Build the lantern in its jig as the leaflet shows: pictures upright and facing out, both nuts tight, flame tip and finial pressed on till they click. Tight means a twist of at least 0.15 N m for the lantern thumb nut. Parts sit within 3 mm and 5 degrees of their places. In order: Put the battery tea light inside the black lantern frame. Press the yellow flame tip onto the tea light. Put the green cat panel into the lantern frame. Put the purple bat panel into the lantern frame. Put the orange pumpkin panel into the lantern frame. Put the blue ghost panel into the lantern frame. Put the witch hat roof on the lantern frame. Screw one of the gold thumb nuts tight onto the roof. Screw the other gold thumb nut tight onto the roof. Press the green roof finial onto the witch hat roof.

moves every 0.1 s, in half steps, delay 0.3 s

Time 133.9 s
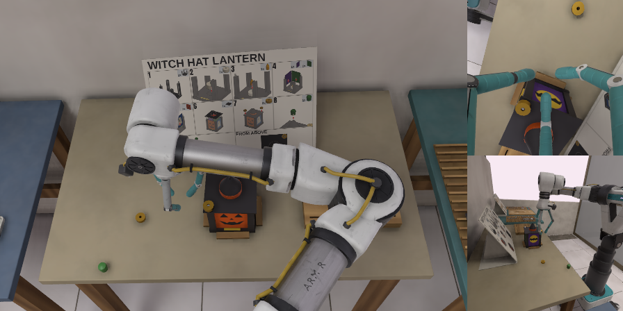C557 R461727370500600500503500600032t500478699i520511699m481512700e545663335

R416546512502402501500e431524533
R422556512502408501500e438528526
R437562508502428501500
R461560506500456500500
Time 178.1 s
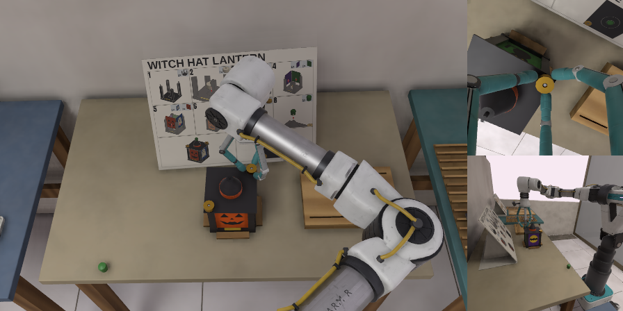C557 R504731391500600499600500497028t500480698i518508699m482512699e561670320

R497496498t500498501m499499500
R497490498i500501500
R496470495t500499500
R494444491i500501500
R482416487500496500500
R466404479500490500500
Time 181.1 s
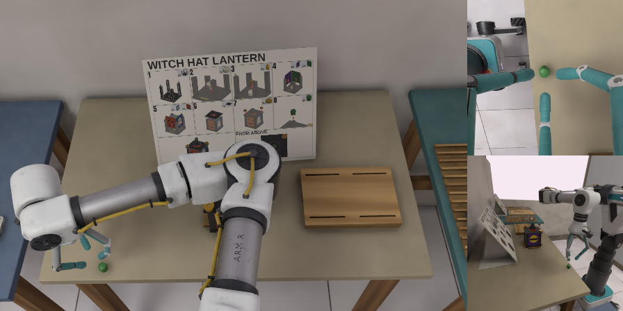C557 R413744343501600500553500585032t500477699i520511699m481511699e503676352

R507516498t500498500i502501500m498501500
R514534498
R517548498497500500500t500499500
R512552497
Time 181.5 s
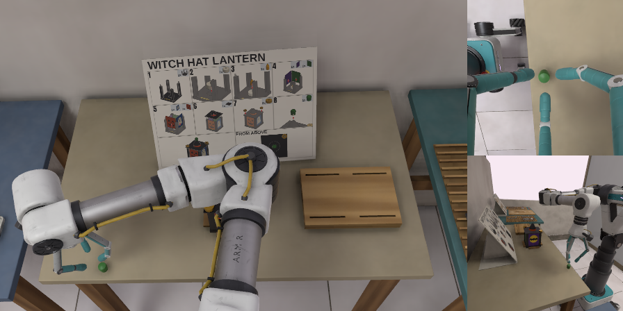C557 R412746343500600501552499585032t500477699i520511699m481511699e504678352

R507548498
R502538497e506516495
R500522497
hold
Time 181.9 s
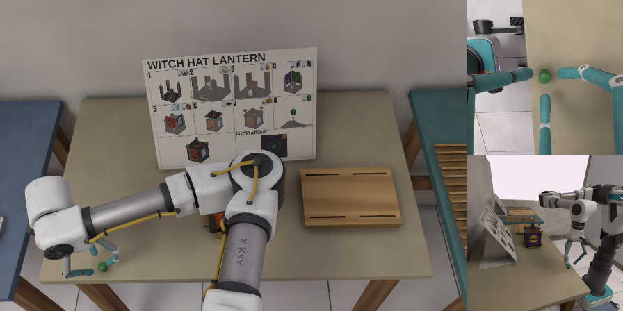C557 R415755343500600499552501585036t500476699i521512699m479512700e507683351

hold
hold
R498498499t500502500i498499500m502499500
Rt500508500i493496500m507496500
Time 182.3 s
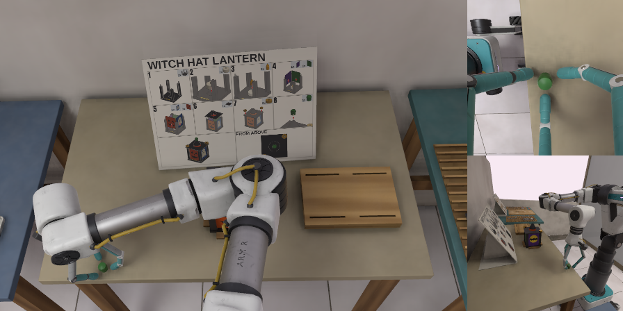C557 R415759342500600499552501585036t500476699i521512699m479512700e507684350

Rt500512500i490494500m510494500
Rt500502500i499499500m501499500
Rt500507498i491495497m510494497
Rt500516494i479488491m522487491
Rt500527489i467481484m534481483
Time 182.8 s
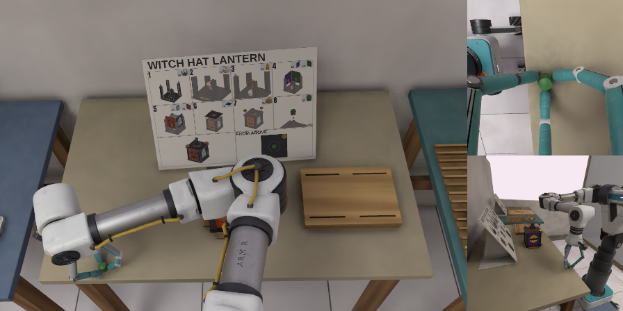C557 R415759342500600499552501585020t500485700i515508699m486508700e507684350

Rt500526489i467481484m533481483
R498496499
R500478500t500524491
R508456503
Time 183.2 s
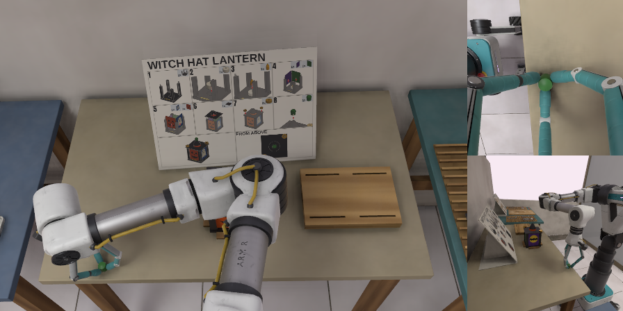C557 R415759342500600499552501585015t500487698i512507698m488507699e507684350

R529434511
R555426523
R579426534
R593430542
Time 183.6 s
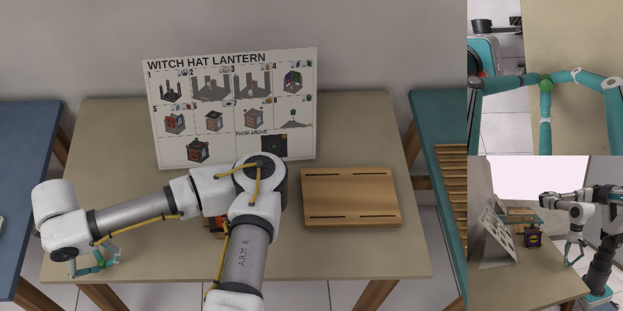C557 R417753343500600500552501585014t500487698i512507698m488507698e509681351

R600434547
R602436551501500498500
R603434549e593456455
R607432547
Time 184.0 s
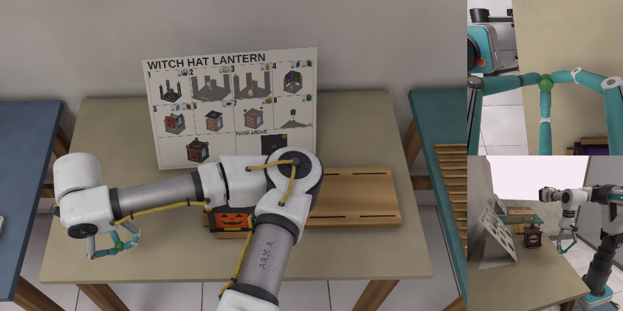C557 R433740351499600500552501585014t500487698i512507698m488507698e525673346

R607430547
R607434547
R603436549
R603438549t500523491i467483484m532480483
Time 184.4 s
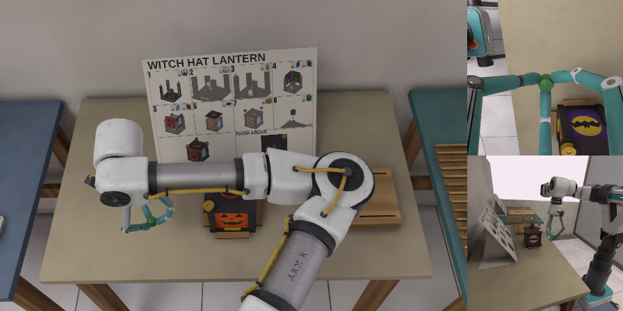C557 R451729359499600500552500585014t500487698i512507698m488507698e538667340

R601438548
R603438549
R603446549
R598458546e537486460
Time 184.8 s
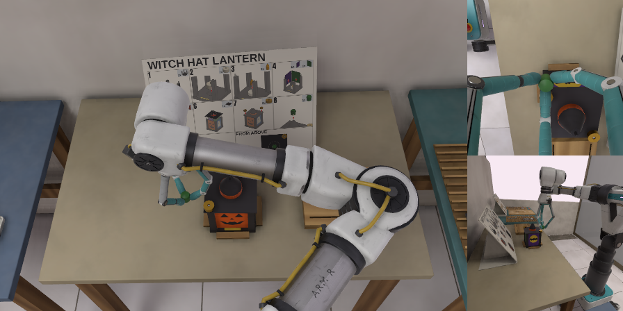C557 R473717369499600500552500585014t500487698i512507698m488507698e553661328

R571490533
R537518517
R511524506
R499512502
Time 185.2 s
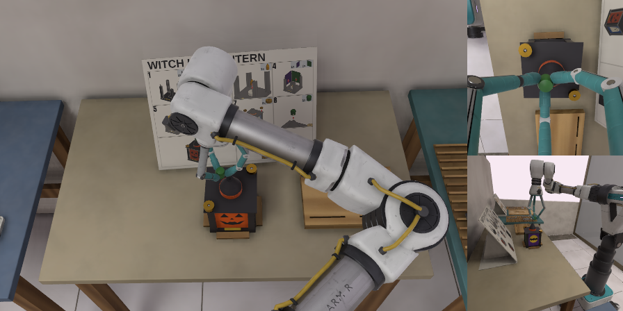C557 R490710377499600500552500585014t500487698i512507698m488507699e560658321

hold
R497498498
hold
R497500498i469482484m534482483
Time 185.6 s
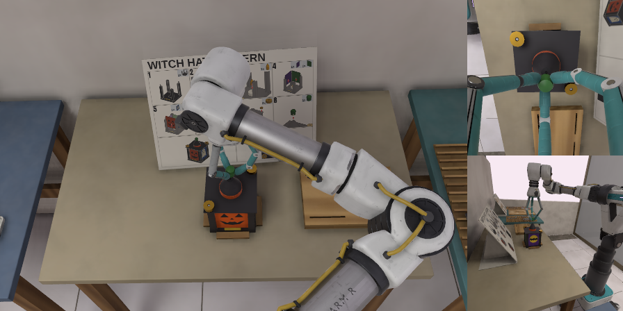C557 R492713378500600500552500585014t500487698i511507698m488507699e561660320

R496508499
R493516500
R493514500
hold
hold
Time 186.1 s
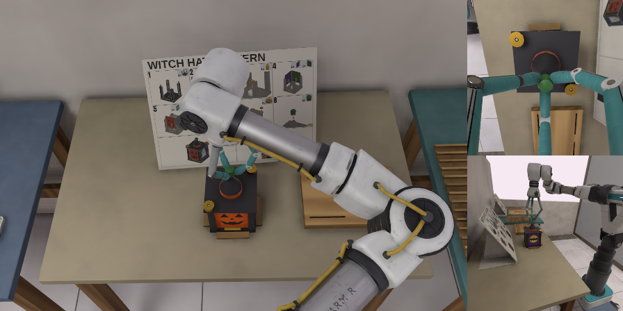C557 R492713378500600500552500585014t500487697i512507698m488507699e560660320

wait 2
R498498499
R498500499
R498502499
R497504498
R497504498t500522492i467482484m533481483
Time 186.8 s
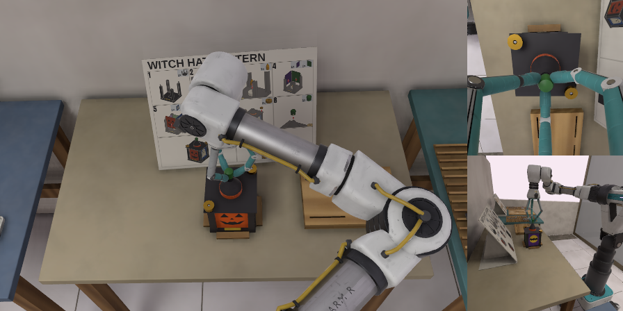C557 R491716379500600500552500585014t500487697i512507698m488507698e560661321

R497504498
R497504498
hold
R498502499
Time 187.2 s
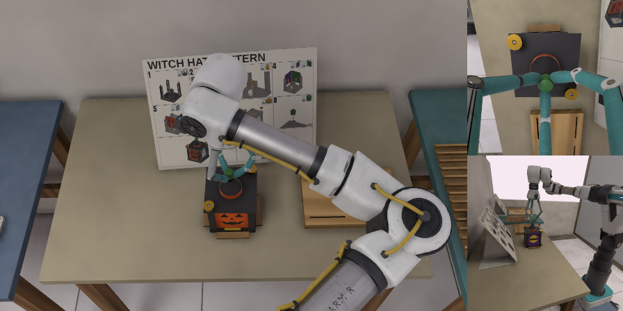C557 R491717379500600500552500585014t500487698i512507698m488507698e560661321

R498504499
hold
hold
hold
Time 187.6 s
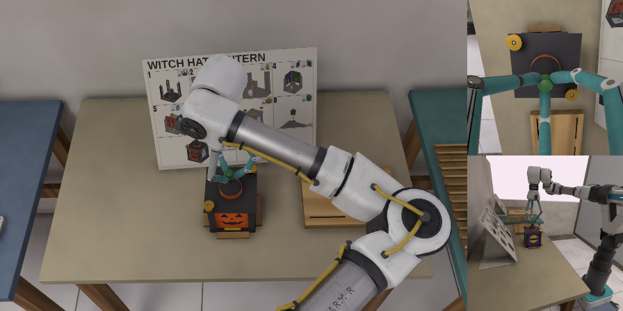C557 R491718379500600500552500585014t500487698i511507698m488507699e560662321

hold
R498498496
R498500496
hold
R498502499
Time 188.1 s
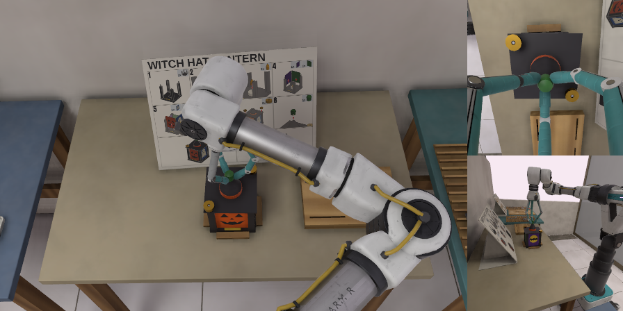C557 R491718379500600500552500585014t500487698i512507698m488507699e560662321

R497502498
R497504498
R497504498i468482483m534482482
R497504498
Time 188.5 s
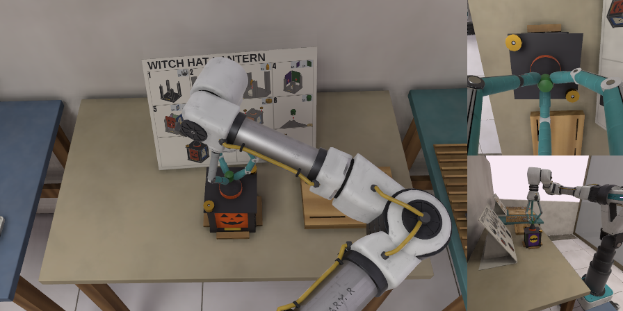C557 R491719379500600500552500585014t500487698i511507698m488507698e561662321

hold
R497504498500498500500
hold
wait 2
R497502498t500511497i483491493m518491493
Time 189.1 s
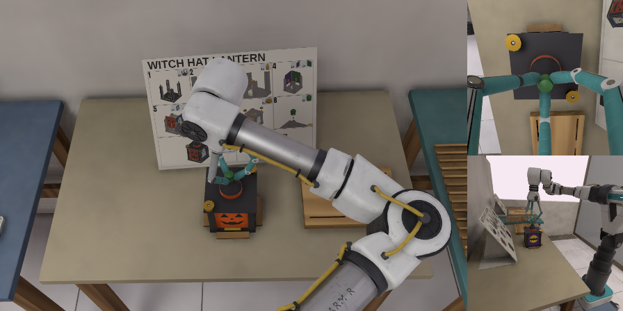C557 R491719379500600500552500585014t500487698i511507698m488507698e561662321

R495500496t500501500i500500501m500500501
R495498496t500499500i501500500m499500500
R497494498t500498500i501501500m499501500
R498476499i502501499m499500499
R498456499t500497500m499501500
R498432496t500497499i502501499m498501499
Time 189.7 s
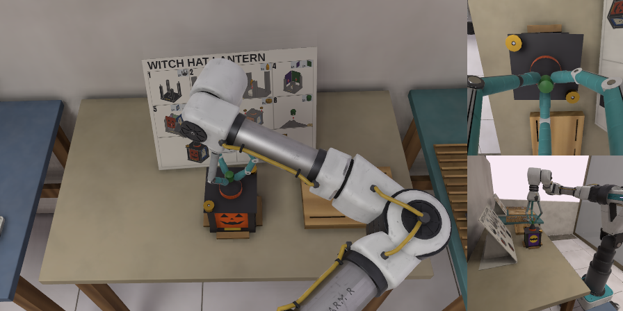C557 R491719378500600500552500586018t500486698i513508699m486508699e560663321

R497416488t500496500i503501500m497502500
R498406469t500496501i504502501m497502500e505444486
R499406447t500497502m498501501e512434474
R500420430t500497501i502501501m498501501e518446466
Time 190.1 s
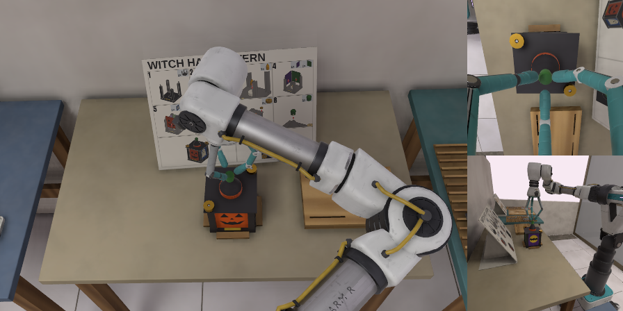C557 R491709378500600501551500586024t500482697i516510698m483509698e560659321

R497442423e521470466
R497466433t500499500
R497480448
R497490468
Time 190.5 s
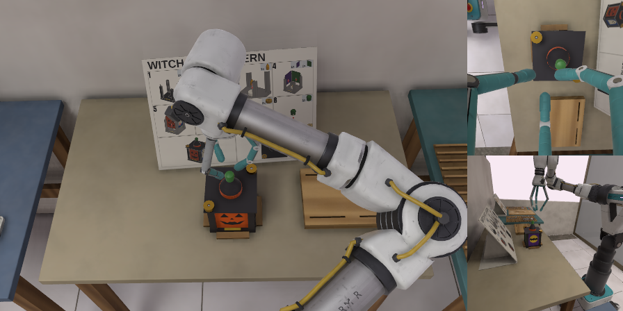C557 R491694367500600501551499586031t500478699i518511699m481511699e562649316

hold
hold
hold
hold
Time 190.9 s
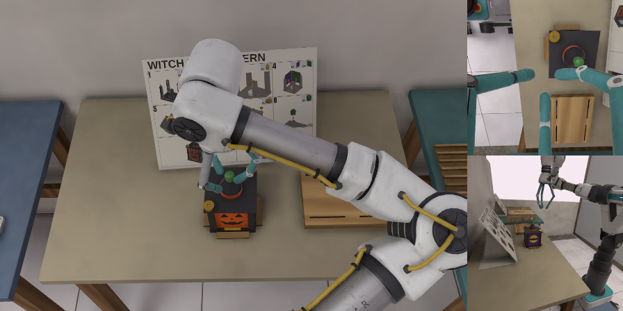C557 R491692361500600501551499586031t500478699i519511699m481511699e564647313

hold
hold
hold
hold
